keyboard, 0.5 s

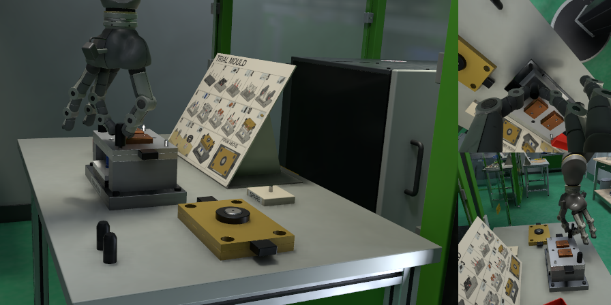R -194 188 1019, 0 100 0, -91 0 42, 13, tips 0 -20 175, 30 95 176, 0 17 177, -30 96 176. Camera 340, 1 22 98, 100 -5 0

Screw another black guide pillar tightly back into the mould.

> d1 r1 e60 x13
